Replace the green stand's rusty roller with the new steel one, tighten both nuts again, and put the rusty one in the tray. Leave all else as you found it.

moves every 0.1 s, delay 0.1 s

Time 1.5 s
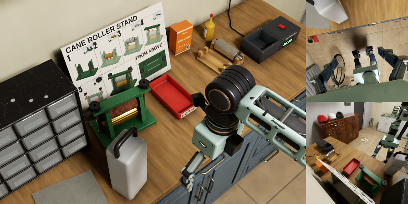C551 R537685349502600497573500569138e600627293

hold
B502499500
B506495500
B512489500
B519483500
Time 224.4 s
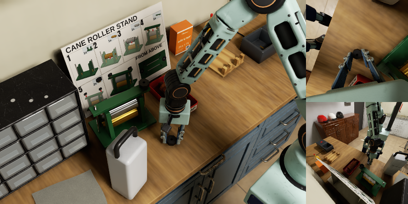C551 R520756421500600503400500509034e567610422

hold
hold
hold
R501494500
R501488500
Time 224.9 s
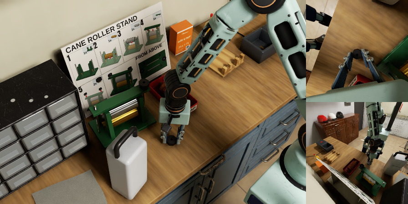C551 R520756421500600503400500509034e568610422

R500482500
R499478500499499500500
R500471501500494499500
R499467501500489500500
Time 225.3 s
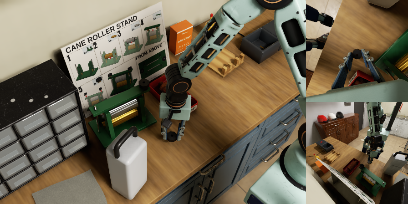C551 R520748421500600503400500507034e574604420

R495466502500487500500
R490468504499487499500
R482470506499486499500
R477473508500486500500
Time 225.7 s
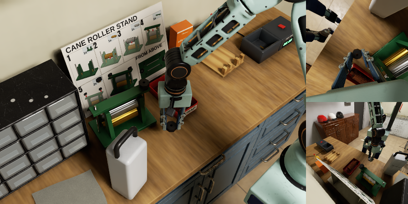C551 R517733423500600503401500488034e581600419

R476474509500486500500
R476474508500486500500
R477474508500486500500
R476475508500486501500
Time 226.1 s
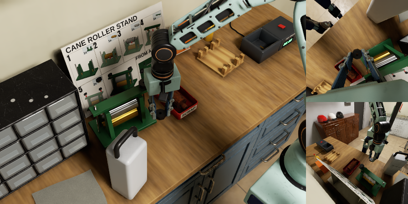C551 R506721426500600503406501467034e580602420

R476475509500486500500
R476476509500487500500
R473479506500487500500e489511506
R470484503500486500500
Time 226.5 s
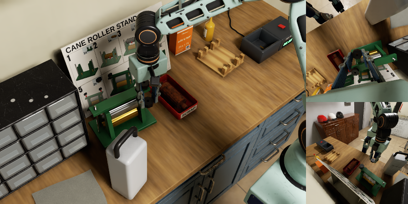C551 R495711429499600503414500449034e576605422

R467492502501486500500
R465498500500487501500
R464500499500486501500
R464499498500486501500
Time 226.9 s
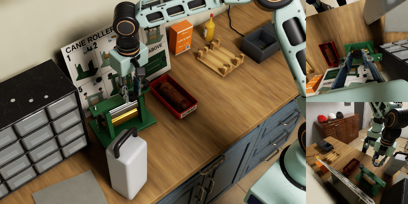C551 R481707430499600502427500432034e565614424

R465499497501487501500
R465500496501488501500
R464500497501492500500
R465501499501496500500
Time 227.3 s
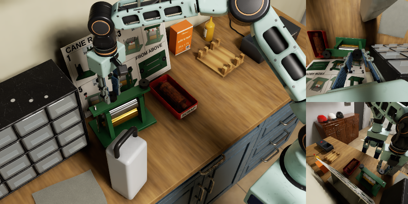C551 R465707428498600502441500419034e551623420

R474507500
R484512500
R492514500
R497513500
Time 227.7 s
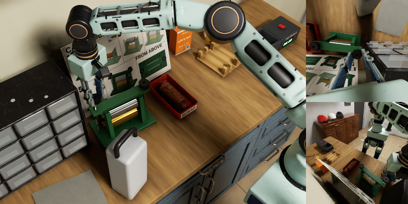C551 R455711428498600502443501418034e543631417

R500508500
R500504500
hold
hold
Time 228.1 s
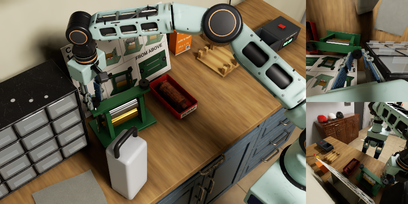C551 R454714428498600502443501418034e543631417

hold
hold
R500500500
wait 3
R500500501
R500501501
hold
R500502500
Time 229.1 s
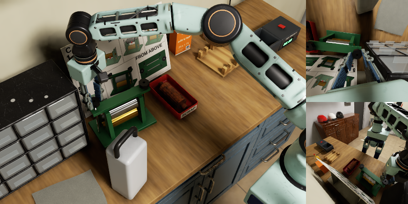C551 R454714428498600502443501418034e543632417

R500503500
R500503500
R500503500
R500503500
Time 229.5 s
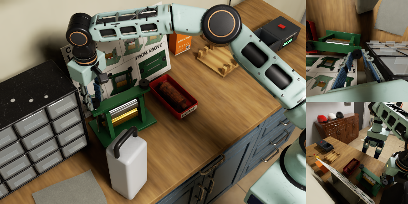C551 R454715428498600502443501418034e543632418

R500503500
R500502500
hold
hold
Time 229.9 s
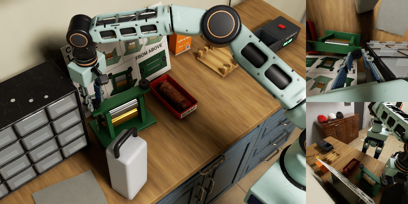C551 R454716428498600502443501418034e543632418

R500501500
hold
R500502500
R499502500
hold
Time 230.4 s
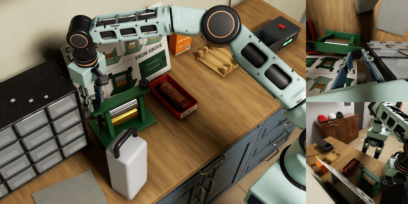C551 R454717428498600502443501418034e542633418

hold
R500500500
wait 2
R500501500
R500502500
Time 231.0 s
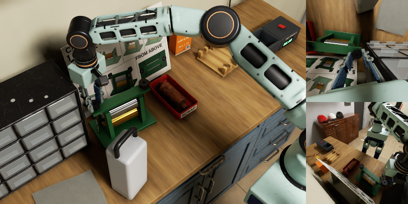C551 R454718428498600502443501418034e542633418

R500502500
R499502500
hold
hold
R499502500500510500500
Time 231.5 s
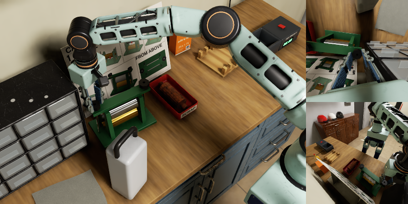C551 R454718428498600502443501418034e542633418

R499502500500521501500
R499501500500532500500e500498498
R499501500500541500500
R500501500500545501500
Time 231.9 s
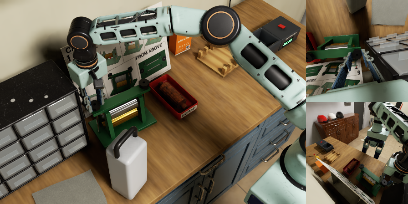C551 R455718429499600503413500451034e542632417

R500501500500546500500
R500502500500546500500
R500502500500546500500
R501502500500546500500e500496497
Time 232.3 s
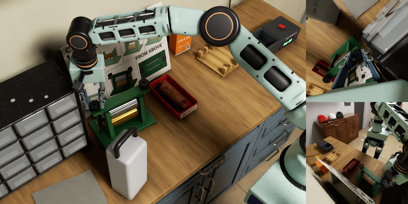C551 R456718429501600503400500509034e541629414

R501502500500546500500
R501501500500546500500
R501502500500546500500
R502502500500546500500
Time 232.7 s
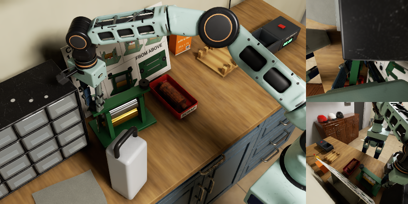C551 R457718428502600502429500570034e540628411

R502502500500546500500
R502502500500546500500
R502502499500546500500
R502502499500545500500e499496495
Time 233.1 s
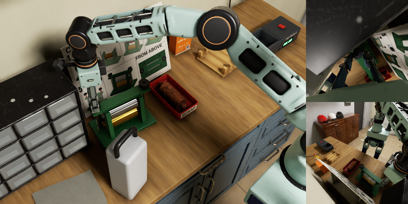C551 R458718427503600500498500600034e539625408

R502502499500546499500
R502502499500545499500
R502502498500545500500
R502502498500546500500
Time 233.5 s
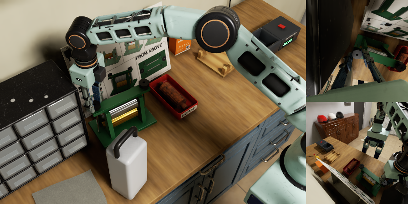C551 R458718426502600498562501579034e538624405

R501502498500546499500
R501502498499546499500
R501502498499546500500
R501502498500545500500
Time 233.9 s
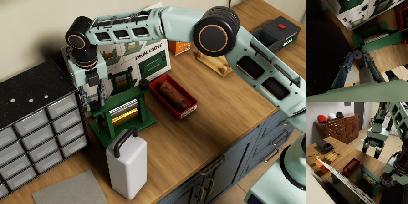C551 R457718425500600497598501521034e537623401

R501502497499546500500e498498495
R501502497499546500500
R501502498499546500500
R500502498499545500500
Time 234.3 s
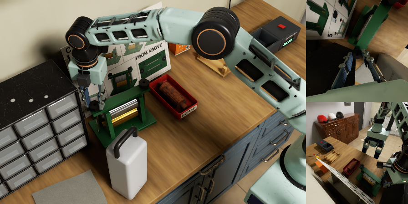C551 R455718425498600498589501454034e536622398

R500502498500545500500
R500502498500546500500
R500501498499545500500
R500501498500536500500
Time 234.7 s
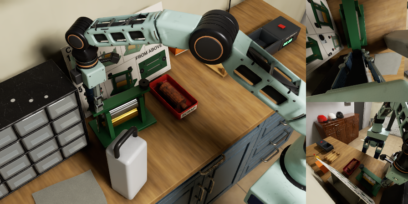C551 R454718426497600499548501412034e534622394

R500502499500526500500
R500502499499514500500
hold
hold
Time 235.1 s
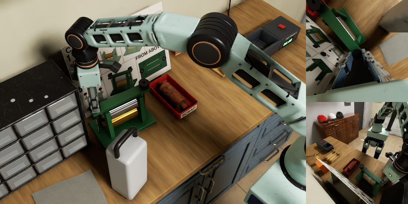C551 R454718427497600500517500401034e534622393

R500500499
R500499499
R500497499
R500496499
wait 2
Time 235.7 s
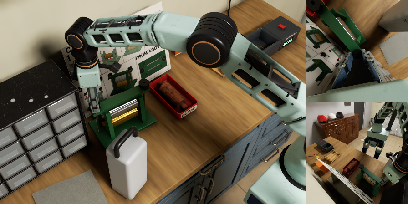C551 R454718427497600500517500401034e534621393

R500496499500500500514
R500496499500500500510
hold
hold
R500501501500494500500
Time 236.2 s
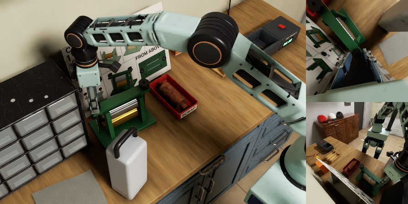C551 R454717426497600500517501401044e534621393

R500501500500485500500
R500501500500473500500
R500501500500461500500
R500500500500453500500e505501513
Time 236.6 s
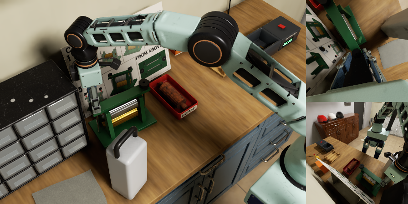C551 R454717425497600499553501415044e535621394

R500500500500451500500
R501500501500451500500
R500501500499452500500
R500500500499452500500
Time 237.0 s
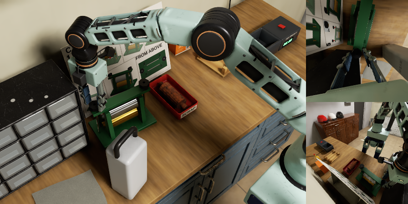C551 R455717424498600497593501464044e537622399

R500501501500452500500
R500501500500451500500
R500501499500451500500
R500500500500451500500
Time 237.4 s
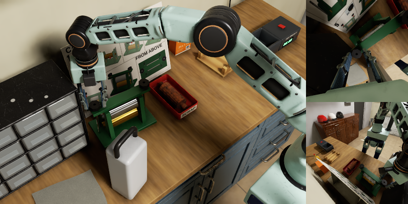C551 R457718425501600497590501544044e538623403

R500500500500451500500
R500500500500451500500
R500500500500452500500
R500501500500452500500
